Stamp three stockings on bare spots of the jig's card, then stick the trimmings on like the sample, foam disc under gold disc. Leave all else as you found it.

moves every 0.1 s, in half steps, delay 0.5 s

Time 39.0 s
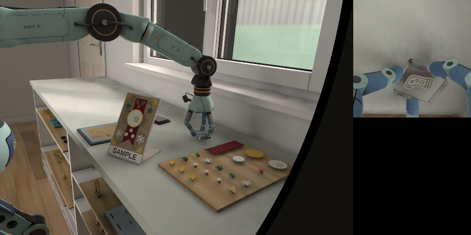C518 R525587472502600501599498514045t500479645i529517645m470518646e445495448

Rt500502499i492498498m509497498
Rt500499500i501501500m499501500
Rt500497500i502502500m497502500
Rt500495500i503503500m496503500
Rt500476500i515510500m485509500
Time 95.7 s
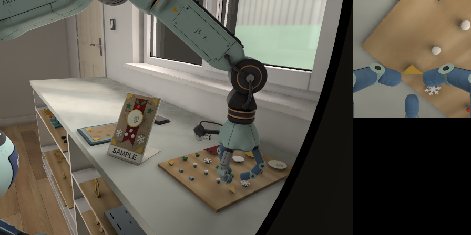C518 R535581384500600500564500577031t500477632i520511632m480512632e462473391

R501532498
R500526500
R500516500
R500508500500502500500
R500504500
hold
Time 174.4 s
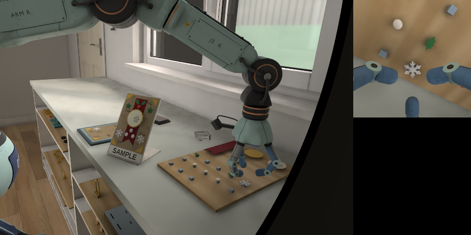C518 R546582391500600500582500557040t500472633i524514632m476514633e466485394

hold
hold
Rt500505500i496498500m504497500
hold
Ri496498500m504497500
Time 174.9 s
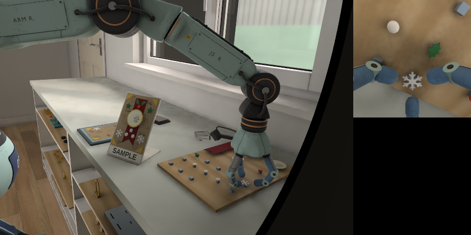C518 R546589391500600500582500557040t500472633i524514632m476514633e467490394

Rt500503500i496497500m505497500
Rt500503500i496497500m505498500
Ri496497500m505498500
Rt500504500i496498500m505497500
Rt500504500i498499500m504497500
Rt500504500i500501500m500500499
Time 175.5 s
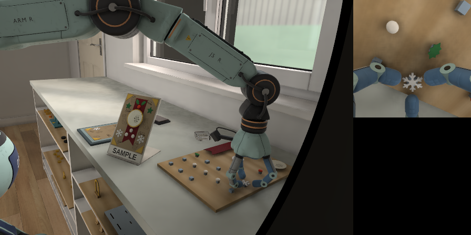C518 R546589391500600500582500557031t500477633i521512632m479512633e467490394

R498502499t500501498i497499498m503498497
hold
R500502500
Rm503498498
Rm503498499
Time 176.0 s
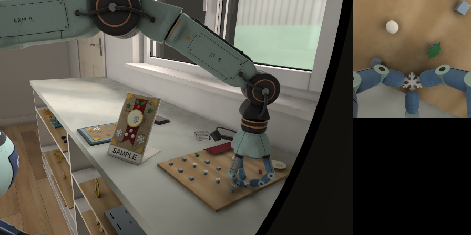C518 R546589391500600500582500557022t500481634i517509633m484509634e467490394

Rt500501500
hold
hold
R500500500
hold
hold
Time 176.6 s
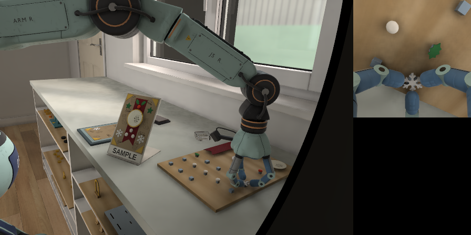C518 R546589391500600500582500557022t500481632i517510633m484509633e467490394

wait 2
R500498500
R502498501
R502498501
R502496501
R501484503
R497474509m504499498
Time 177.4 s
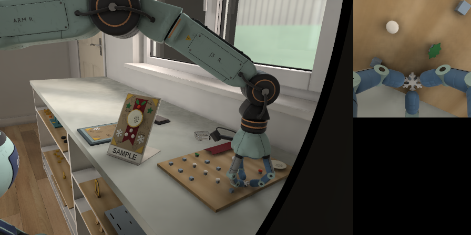C518 R546589391500600500582500557022t500481633i517510633m484509633e467490394

R484466533
R471466558
R461474578
R458486587
R459496590
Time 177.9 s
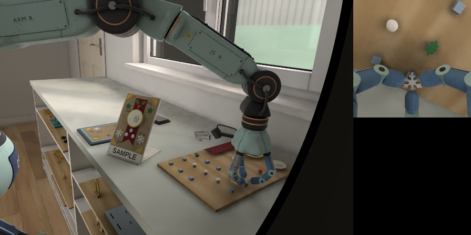C518 R546587392500600500582500557022t500481633i517510633m484509633e467489394

R459500591
R457502589
R454502586
R450504586
R449504584
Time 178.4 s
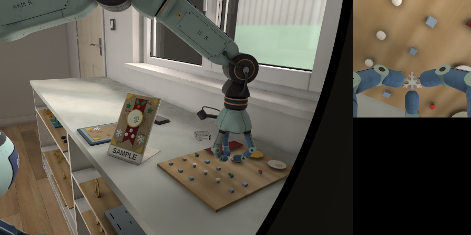C518 R537580410500600500582500557022t500481633i517509633m484509633e462475403

R445504582
R442500583
R439496582
R437494579
R432498577
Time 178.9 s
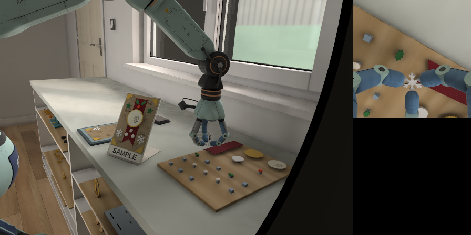C518 R524581435500600499582500557022t500481633i517509633m484509633e456468416

R429500572502498501500
R426500569
R424498568
R420500563
R416502557
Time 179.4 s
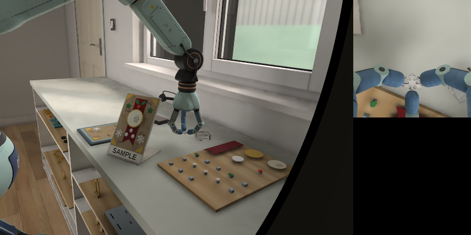C518 R507581457500600499582500557022t500481633i517509633m484509633e448462428

R409504546
R404500536
R401496522
R400496506
R401500486
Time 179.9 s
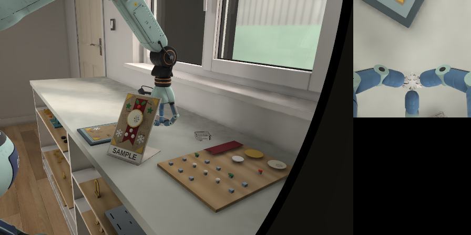C518 R486581476500600500582500557022t500481633i517509633m484509633e439457438

R403504469
R414504454
R428504446
R447512447
R463520455
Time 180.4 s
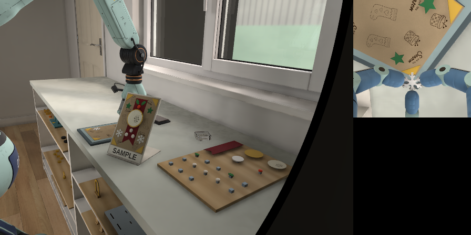C518 R459581482501600500582499557022t500481633i517509633m484509633e427449443

R480528474
R490534488
R498528495
R501518498
R500508500
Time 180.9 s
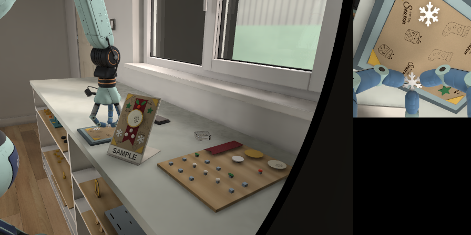C518 R439583469500600501582499557022t500481633i517509633m484509633e419441440

hold
hold
hold
R500502500
R498506499
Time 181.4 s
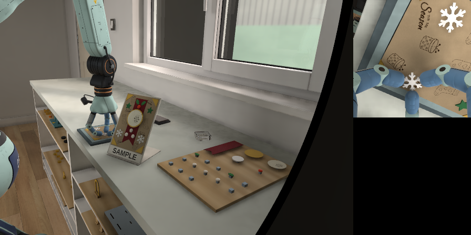C518 R437590466500600500582500557022t500481633i517509633m484509633e422444443

R498506499
R500504500
hold
R500502500
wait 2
Ri498499499m503499498
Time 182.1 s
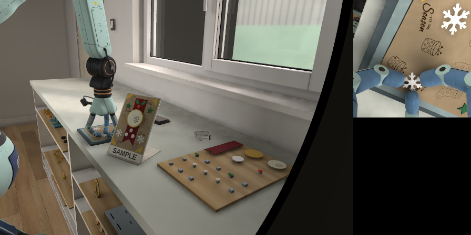C518 R437591466500600500582500557022t500481633i517509633m484509633e422445444

Rt500501500i499500500m501500500
Rt500499500i501501500m499501500
Rt500496500i503502500m497502500
Rt500495500i504502500m496502500
Rm496502500
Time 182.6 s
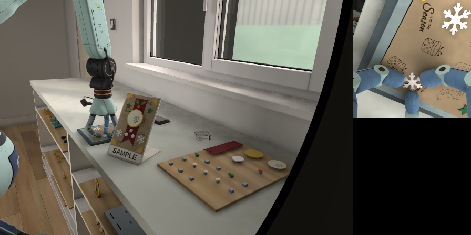C518 R437591466500600500582500557022t500481633i517509633m484509633e422446444

hold
hold
hold
R500498500
R499496502
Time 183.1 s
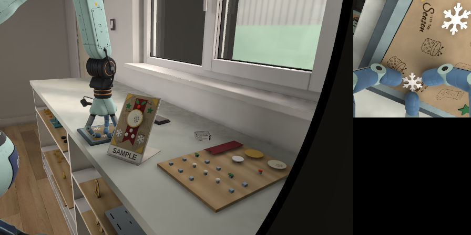C518 R437591466500600500582500557029t500477633i520511633m482511633e422446444

R499494502m499501500
R500494500m499500500
hold
Rt500501500
R500500500
Ri499500500
Rt500505500i495498500m505497500
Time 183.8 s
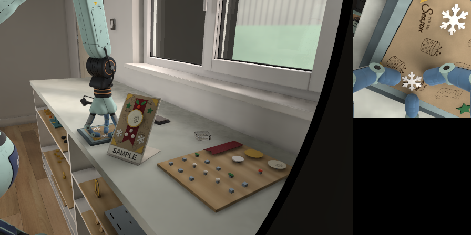C518 R437590467500600500582500557032t500476633i521512633m480512633e422445443

hold
Rt500505500i495497500m505497500
Rt500504499i495497499m505497499
hold
Rt500499499i498499499m502499499
Rt500501499i496498498m504498498
Rt500499500i499499499m501500499
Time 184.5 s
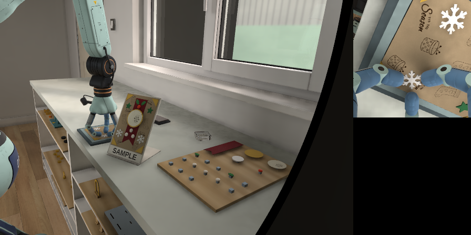C518 R437590467500600500582500557024t500481633i517510633m483509633e422445443

Rt500503499i497498498m504498498
Rt500504498i495497497m505497497
Rt500500501i500500501m500500501
R500502500t500501500i498499500m501499500
R499504502t500500502i504502503m496502503
R500508500
R498512499t500500501
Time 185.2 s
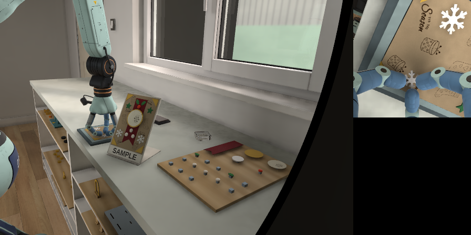C518 R437590467500600500582500557013t500483632i512507631m488507631e422445443

R500510500
R500510500m499501501
hold
hold
Rt500499502m498501502
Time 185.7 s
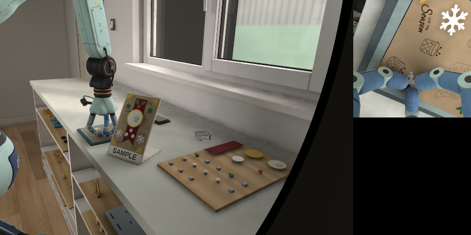C518 R437591467500600500582500557011t500486632i511506632m489506632e422446444

Ri502501502
hold
Ri502501503m498502503
R500506500t500491503i508505503m491505503
R500496500t500488503i511506503m489507503
R501480503t500487503i513507503m487507503
R507456515t500493501i507504501m492504501
R516440533t500500499i500500499m500500499
R536456553t500503498i497498498m503498498
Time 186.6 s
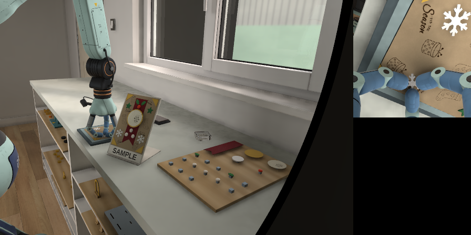C518 R437591466500600500582500557012t500486632i512507632m488507632e422446444

R558484568t500504499m504498499
R579498558t500502499i498499499
R591500537
R601500515
R608500501
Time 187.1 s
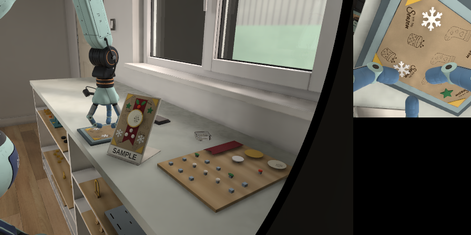C518 R439581472500600500582500557036t500474634i522513634m477513634e419441441

R608500490
R602500482
R599500472
R596498464
R591498460
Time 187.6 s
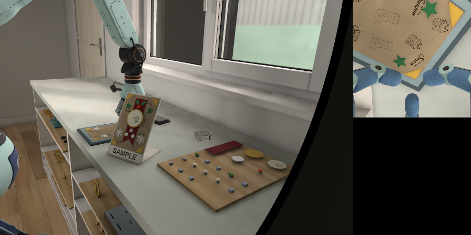C518 R463580482499600500582501557030t500477632i520512633m480511633e426448443

R592498457
R585500452
R580502444
R573504433
R563504425
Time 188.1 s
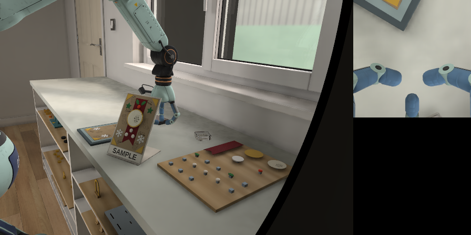C518 R491580475499600500582500557030t500477632i520512633m480511633e439457439

R553502417
R543502409
R530502405
R520502403
R504500400
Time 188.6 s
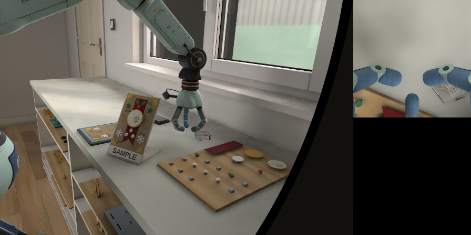C518 R513580459499600500582500557030t500477632i520512633m480511633e449466431

R490500399
R476498400
R467496403
R463496408
R463500419
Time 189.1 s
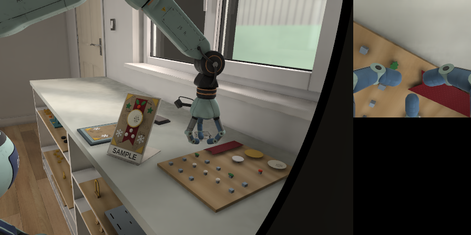C518 R523581434500600501582500557030t500477632i520512633m480511633e455467418

R471500434
R479500452
R486504467
R494506481
R499504491
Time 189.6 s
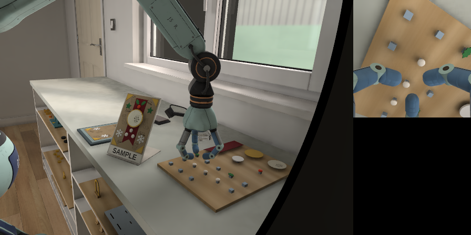C518 R515580407500600501582499557030t500477632i520512633m480511633e453458405

hold
R500500500
hold
R500502500
R500514500
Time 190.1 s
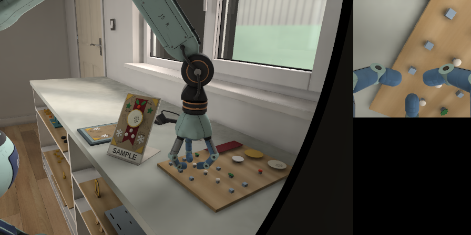C518 R511581397500600500582500557030t500477632i520512633m480511633e452455400

R503526499
R504536501
R501540503
R501532503
R502518501
R500510500
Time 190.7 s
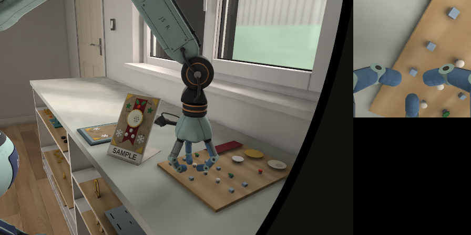C518 R511583397500600500582500557030t500477632i520512633m480511633e452455399

hold
hold
Rt500504500i496497500m505497500
hold
Ri496497500
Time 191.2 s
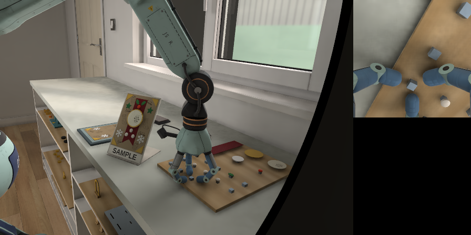C518 R511591397500600500582500557030t500477632i520512633m480511633e456461400

Rt500504500i495498500m505497500
Ri495498500m504497500
Rt500504500i495498500m504497500
Rt500504500i496497500m500500499
Rt500504500i496497500m500500499
Rt500504500i500499500m499501500
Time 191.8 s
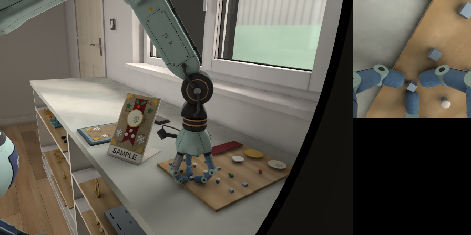C518 R511591397500600500582500557021t500481632i516509633m485509633e456461400

Rt500504500
Rt500505500
Rt500501499i497498498m503499498
Rt500502497i493497496m506497496
Rt500503496i491496494m508495494
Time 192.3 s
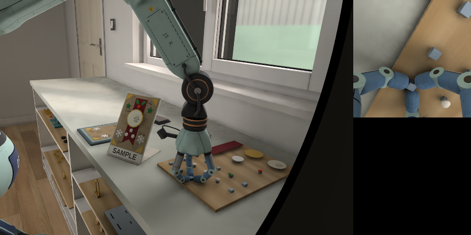C518 R511591397500600500582500557011t500487633i510506633m487507633e456461400

Rt500502498i493497496m506497497
hold
Ri493498496m505498497
hold
hold
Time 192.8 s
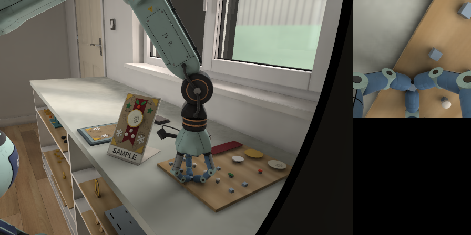C518 R511591397500600500582500557008t500489632i510505632m488507632e456461400

R496500494
R490498488
R480498480
R471498475
R466498471i493498496m506498497
R467498469
R465498466
R465498466m506498496
R465498468
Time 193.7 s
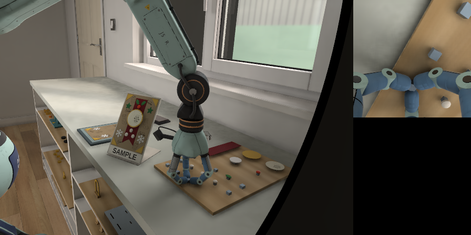C518 R508591394500600500582500557008t500489632i510505633m488507632e455460398

R464498470
R465500468i493498495
R467502467
R468502471
R471500475t500501500
